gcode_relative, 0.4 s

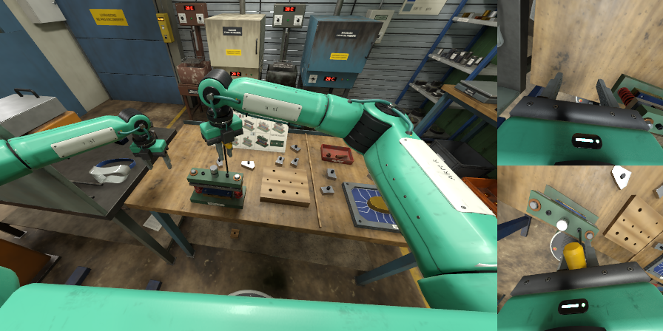R 534 102 247, -1 0 -100, 57 -82 0, 19. L 593 397 115, 0 0 -100, 8 -100 0, 68. Base. Head 3 46. Camera 137 7 610, 69 3 -72, 5 -100 0

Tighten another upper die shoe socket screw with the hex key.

T1 G91 G1 X-0.5 Y1.0 Z-3.1 A0.0 B-0.2 C0.1 S11.3
